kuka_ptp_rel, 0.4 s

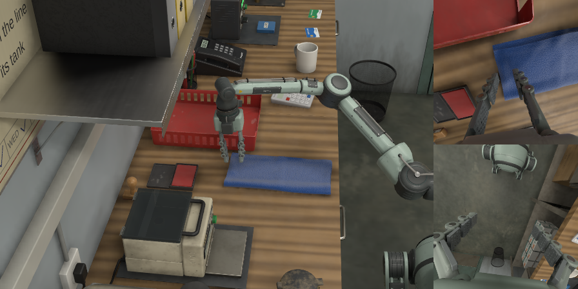R joints 148 4 -115 61 148 -105 52, 481 29 242, 0 0 -100, 0 100 0, 116. L joints 122 38 69 69 -115 -103 67, 186 738 51, 0 -9 -100, 0 -100 9, 34. Torso joints 173. Camera -1293 550 1256, 78 13 -61, 14 -99 -3

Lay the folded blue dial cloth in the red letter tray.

L: PTP_REL {A1 -0.39, A2 0.34, A3 0.44, A4 -0.29, A5 0.33, A6 0.22, A7 0.22}
